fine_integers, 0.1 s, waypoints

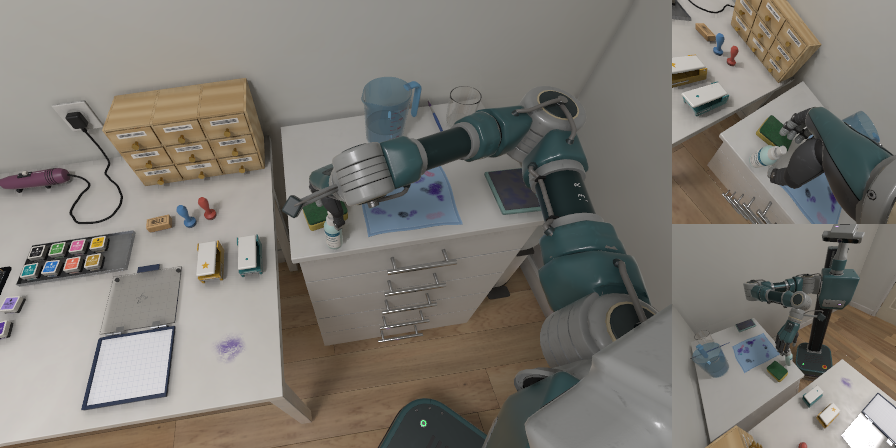R 498 -212 923, 0 0 -100, 90 -43 0, 54, tips 15 12 124, 21 80 126, 4 82 125, -12 82 122, -27 83 110. Camera 216 89 1473, 38 -43 -82, -80 -60 -6
49831,-21203,92349,-26549,-16757,29,5433,1509,1175,12416,2099,8011,12572,410,8203,12541,-1239,8160,12171,-2744,8254,10958

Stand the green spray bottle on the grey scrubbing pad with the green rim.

49907,-21262,89002,-26557,-16766,1,5125,1509,1479,12416,2099,7679,12572,410,8100,12541,-1241,7955,12171,-2745,8148,10955
